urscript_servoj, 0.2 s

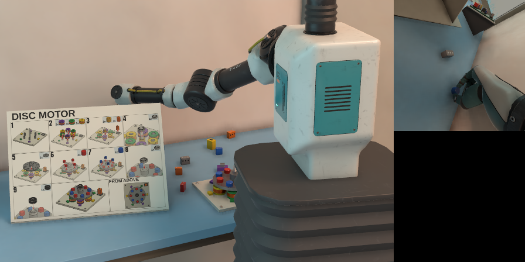R joints 39 47 33 65 -51 -78, 480 -680 19, 12 -32 -94, 94 35 0, 6, tips 15 32 124, 16 62 125, 6 44 66, -9 40 59, -21 39 53. Torso joints 369. Base. Camera 426 1175 781, -13 -93 -35, -99 14 -1
servoj([0.6768, 0.8279, 0.5790, 1.1350, -0.8897, -1.3582])
rq_move(240)
set_thumb([0.015, 0.032, 0.124])
set_index([0.016, 0.062, 0.125])
set_middle([0.006, 0.044, 0.066])
set_ring([-0.009, 0.040, 0.059])
set_little([-0.021, 0.039, 0.053])
set_torso([0.369])
set_base([0.000, 0.000, 0.0000])

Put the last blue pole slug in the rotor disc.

servoj([0.6143, 0.8523, 0.6876, 1.1365, -0.9107, -1.2767])
rq_move(253)
set_thumb([0.016, 0.042, 0.121])
set_index([0.017, 0.053, 0.122])
set_middle([0.006, 0.044, 0.063])
set_ring([-0.010, 0.041, 0.057])
set_little([-0.021, 0.040, 0.051])
set_base([0.000, 0.000, 0.0002])
